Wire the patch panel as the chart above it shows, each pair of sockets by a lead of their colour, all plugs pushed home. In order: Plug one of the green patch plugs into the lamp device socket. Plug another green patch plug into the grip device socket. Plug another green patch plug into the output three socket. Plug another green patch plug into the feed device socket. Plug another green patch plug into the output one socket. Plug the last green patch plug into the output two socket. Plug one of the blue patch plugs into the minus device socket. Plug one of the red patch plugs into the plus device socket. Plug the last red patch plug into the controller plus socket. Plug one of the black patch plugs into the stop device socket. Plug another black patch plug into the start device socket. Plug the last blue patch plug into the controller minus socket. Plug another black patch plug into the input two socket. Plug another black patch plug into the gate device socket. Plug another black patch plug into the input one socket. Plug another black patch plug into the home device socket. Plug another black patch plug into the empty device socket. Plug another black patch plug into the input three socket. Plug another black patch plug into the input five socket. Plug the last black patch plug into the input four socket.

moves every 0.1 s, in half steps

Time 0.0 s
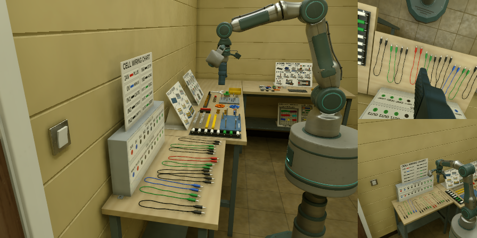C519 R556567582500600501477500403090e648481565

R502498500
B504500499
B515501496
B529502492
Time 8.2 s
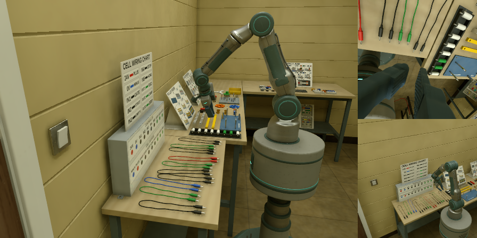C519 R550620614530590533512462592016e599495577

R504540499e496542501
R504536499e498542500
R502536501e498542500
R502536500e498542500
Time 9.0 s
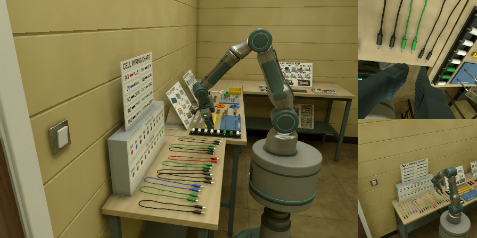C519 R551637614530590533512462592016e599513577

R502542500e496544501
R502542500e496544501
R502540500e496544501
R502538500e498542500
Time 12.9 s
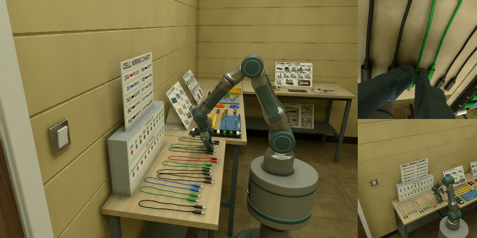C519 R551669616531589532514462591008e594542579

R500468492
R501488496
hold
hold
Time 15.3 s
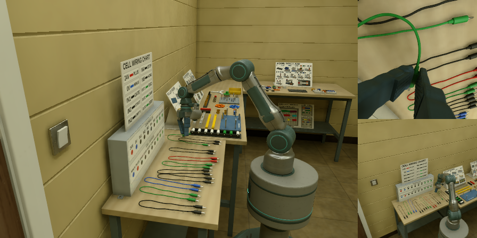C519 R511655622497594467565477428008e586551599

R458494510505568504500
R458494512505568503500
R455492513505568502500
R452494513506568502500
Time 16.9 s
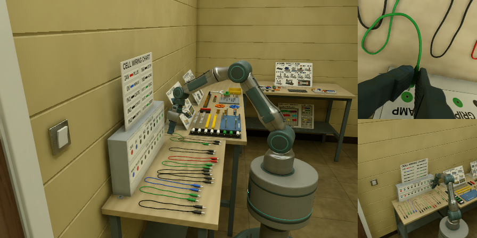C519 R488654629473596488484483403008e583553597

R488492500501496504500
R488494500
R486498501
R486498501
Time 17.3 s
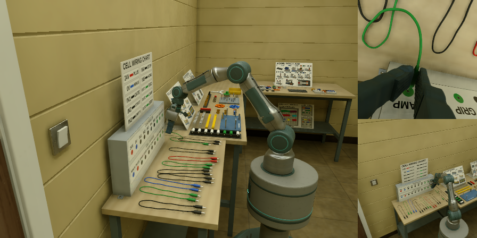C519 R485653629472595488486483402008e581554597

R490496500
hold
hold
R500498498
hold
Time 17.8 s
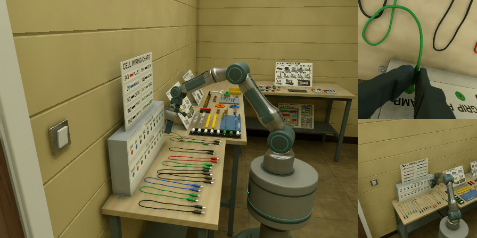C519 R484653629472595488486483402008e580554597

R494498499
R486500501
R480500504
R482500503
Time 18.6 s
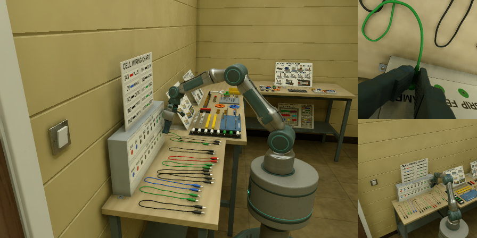C519 R481653630473595487486483402007e578557598

R500498500
hold
hold
R500498500500500502510
hold
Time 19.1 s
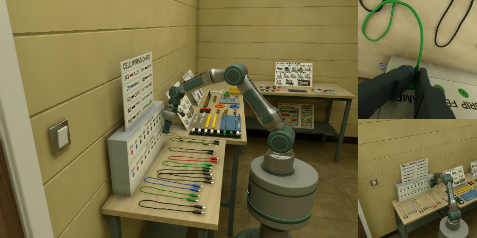C519 R481653630472595487486483402007e578556598

hold
hold
R509488496500498500500
R522472490500494500500
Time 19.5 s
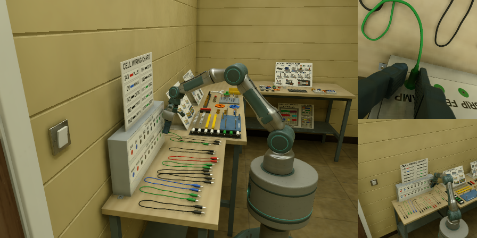C519 R481653629472595487487483402017e579556598

R532462466500484500500
R536466429498470500500
R535478398498456498504
R532490386496446498500
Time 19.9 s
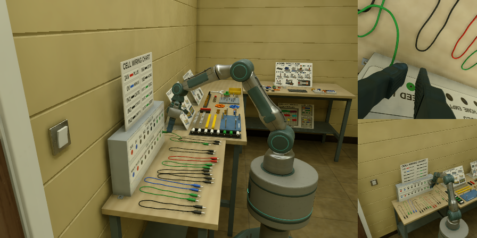C519 R488647616475595481507482402017e585550592

R528498381494440498500
R528504385494436497497
R528504390495434497500
R529504391495432496500
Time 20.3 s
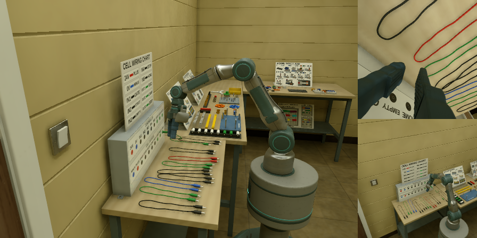C519 R494647592488595470549479416019e585548585

R526504396496432495500
R520504403496432495500
R518506407495434493500
R520508408495434494500
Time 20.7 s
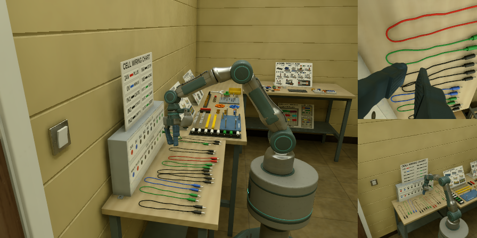C519 R498649570508594466583475450018e580550578

R524508408497434495500
R526506412497434495500
R527504413500434494500
R522504414501434494500
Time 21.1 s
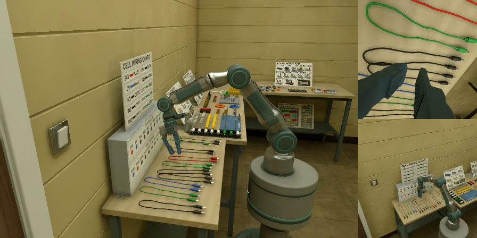C519 R503650551527593474596471496018e574554568

R522506411500434496500
R522506410500434496500
R524504408501434494500
R522506407501436494500
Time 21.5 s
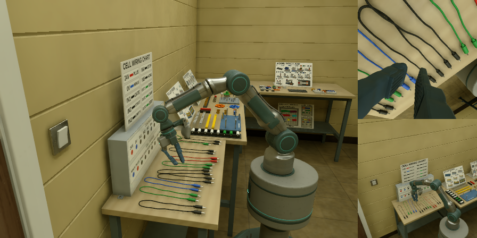C519 R508652531539592492585467542018e570559555

R523508404501436496500
R525510398502434496500
R525510395502438497500
R522510396504444498500
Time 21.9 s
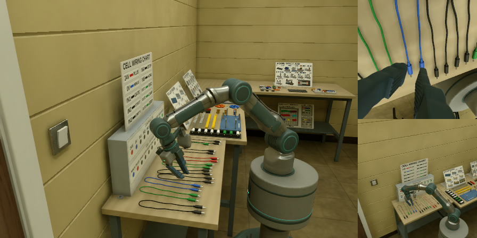C519 R513655509541590514555464575018e568566538

R519514403503452500500
R517520414502462499500
R515528440500474500500
R514536466500486500500
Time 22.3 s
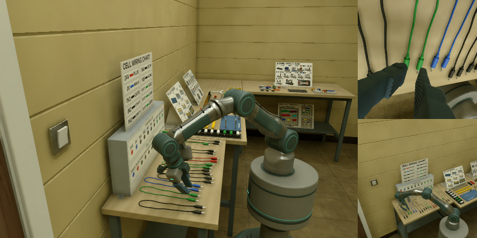C519 R516659491536589527530461587018e569573524

R510528489
R506514498
hold
hold
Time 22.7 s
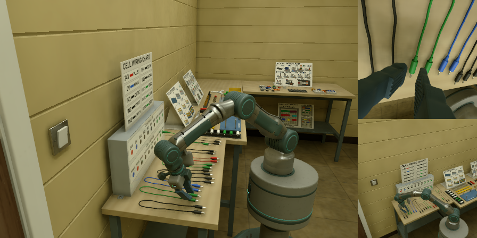C519 R517664489535589528528461588018e568575522

hold
hold
hold
R503496503
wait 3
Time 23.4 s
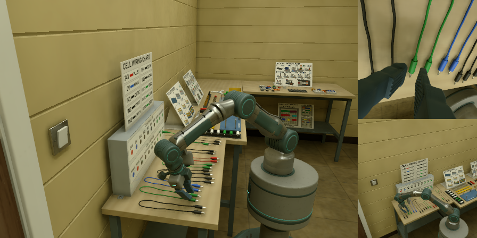C519 R517663489535589528528462588018e569574522

R506508508
R511518515498498501500
R511524515
R508522509
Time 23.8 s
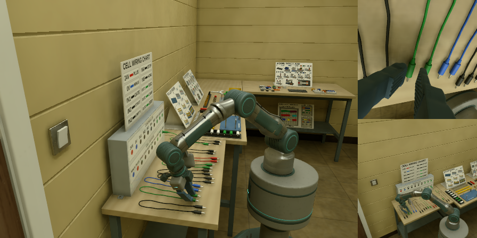C519 R519668491535590527528462588018e569573523

R504522505
R503520503500500500495
R501516502
R501510502500500500492
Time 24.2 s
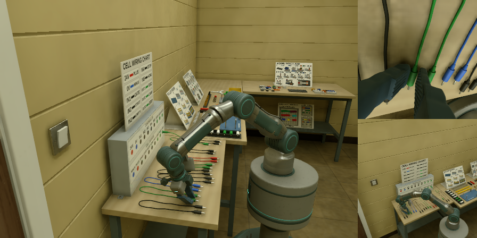C519 R519672492535590527528462588011e568575523

R501506502
R502506499
R502508499
R502510499500500500497
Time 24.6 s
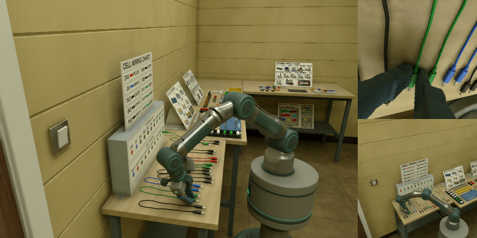C519 R519673492535590528528462588009e568575522

hold
R503512501500500500495
R503510501
hold
R503508501
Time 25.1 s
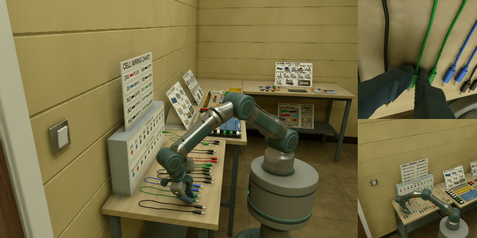C519 R519673492535589528528461588008e567576522

R503504501
R502494499
R503480497
R502460495
R501452493
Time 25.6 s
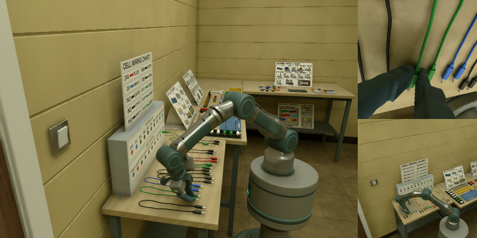C519 R518669491535590528528462588008e568574523

R502466495
hold
hold
hold
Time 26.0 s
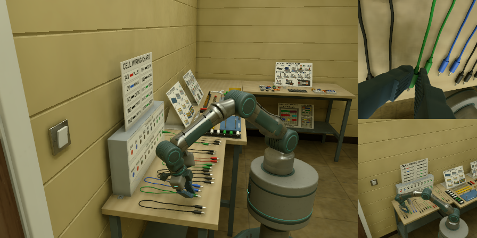C519 R518665490535589528528462588008e569574523

R497478528498508501500
R491460556498520501500
R486460581496542502500
R484476593496558502500
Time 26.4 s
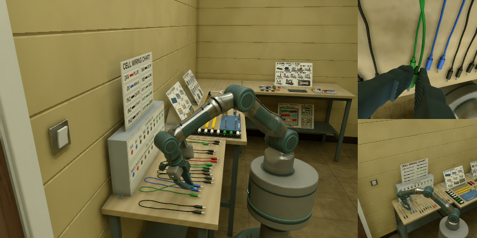C519 R516660500538590521542463583008e569568531

R482488596497566502500
R484492588497568503500
R486490581497568503500
R487488578498568506500
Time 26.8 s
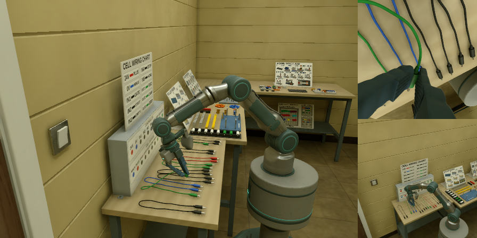C519 R512658519541591497578466553008e569561547

R487490576499568506500
R486492572500568506500
R482494570499568504500
R481492570499568504500
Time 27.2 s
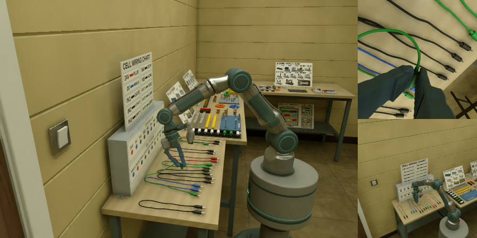C519 R508657534531592477595470508008e573555561

R480492570502568506500
R481492571503568508500
R481494571503568505500
R480494570502568506500
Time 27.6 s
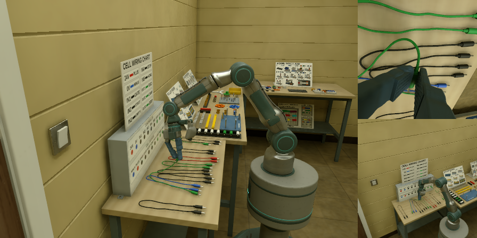C519 R503656550513593467587474459008e579550570

R481492570503568505500
R483490575504568505500
R481492579506568503500
R480494582506568502500
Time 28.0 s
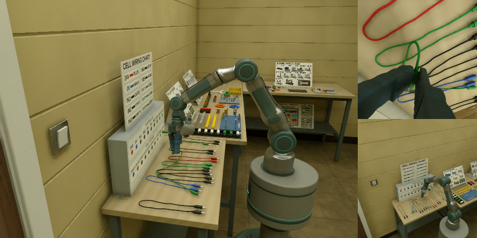C519 R499655566493594467557477421008e585547576

R476492587505568503500
R476492590505568503500
R473492596508566502500
R470492598508562501500
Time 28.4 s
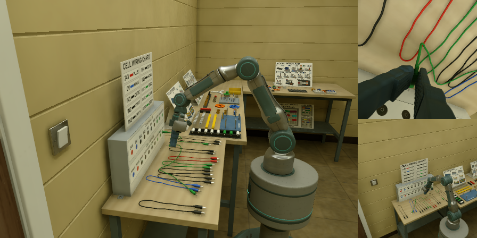C519 R493654586478595478511480403008e588545580

R467494584506548500500
R463498564504534500500
R464500537502518500500
R470500516502506502500
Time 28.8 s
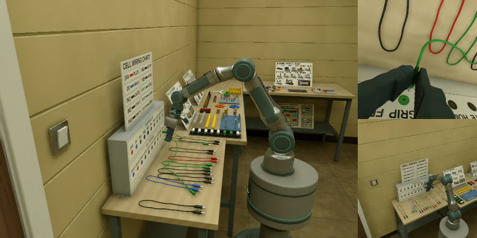C519 R485653600474596487484482403008e584548584

R482500504
hold
hold
hold
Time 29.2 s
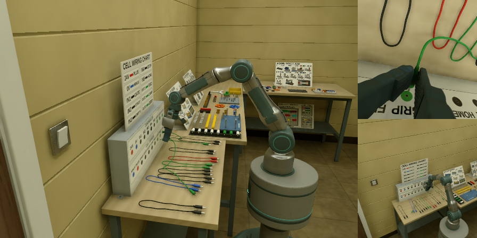C519 R483654601473596488484483403008e583549584

hold
hold
R502498498
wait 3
R498496500
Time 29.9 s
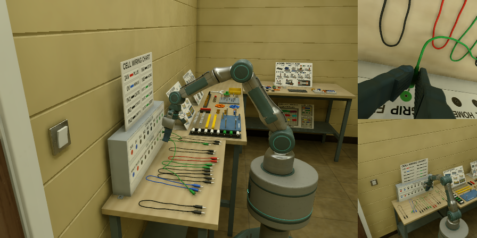C519 R483654600473596488484483403008e583549584

R493496504500498502500
R488496502
R486498503
R486496503
